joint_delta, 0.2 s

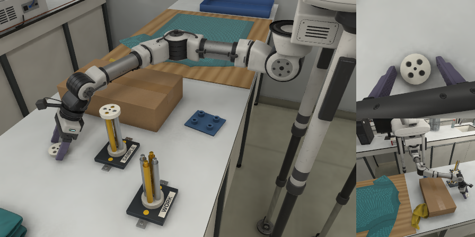R joints 6 90 -94 72 -100 57 22, 853 400 16, 35 38 -86, 74 -67 1, 79. Torso joints 648. Base. Camera 262 884 634, 28 -74 -61, -94 -35 -1

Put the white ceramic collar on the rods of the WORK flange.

R494497493494490496507460 B500500501
